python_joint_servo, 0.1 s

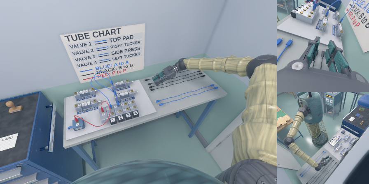R joints 88 57 60 72 -10 -66 62, 794 -383 90, 0 88 -47, 100 3 7, 28. Torso joints 767. Base. Head -18 47. Camera 127 -26 765, 65 -21 -73, -31 -95 0
arm.servo_j([1.541, 0.997, 1.039, 1.258, -0.166, -1.153, 1.090])
arm.gripper.move(0.028)
torso.move(0.767)
base.move(0.000, 0.000, 0.000)
head.move(-0.314, 0.820)

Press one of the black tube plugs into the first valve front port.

arm.servo_j([1.486, 0.997, 1.063, 1.227, -0.099, -1.206, 1.077])
